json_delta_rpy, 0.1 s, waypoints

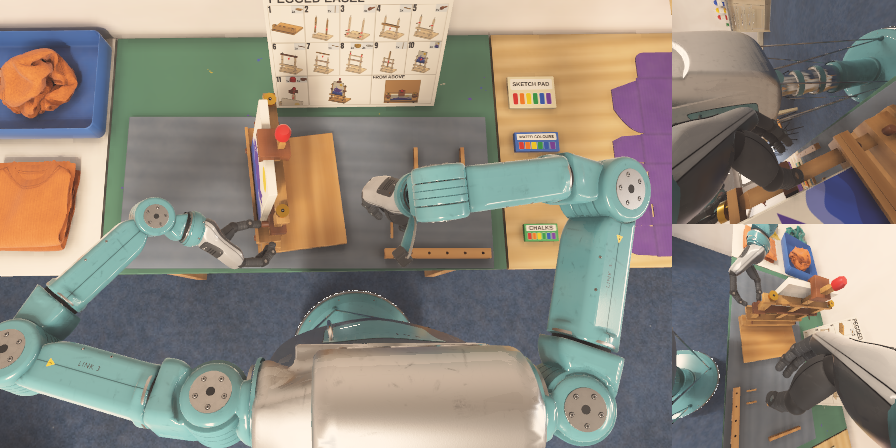R 325 -20 380, -23 -26 -94, 63 70 -35, 32, tips 15 24 124, 24 71 125, 6 71 125. L 318 227 225, 42 -66 -63, 87 48 8, 37, tips 15 -21 125, 24 -72 126, 7 -72 126. Base. Camera 178 80 1154, 18 -1 -98, -1 -100 0

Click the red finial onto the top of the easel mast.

{"right": {"position": {"x": -0.1, "y": 0.1, "z": 0.0}, "thumb": {"thumb_x": -0.2, "thumb_y": 0.1, "thumb_z": 0.0}, "index": {"index_x": 0.2, "index_y": 0.6, "index_z": 0.0}, "middle": {"middle_x": -0.1, "middle_y": -0.4, "middle_z": 0.0}}, "left": {"position": {"x": 0.4, "y": -4.6, "z": -1.3}, "rotation": {"roll": 0.3, "pitch": 0.7, "yaw": 0.0}, "thumb": {"thumb_x": 0.2, "thumb_y": 0.5, "thumb_z": 0.0}, "index": {"index_x": 0.5, "index_y": -0.6, "index_z": 0.1}, "middle": {"middle_x": 0.0, "middle_y": -0.6, "middle_z": -0.1}}, "base": {"forward": -0.1, "left": -0.6, "turn_left": 0.0}}
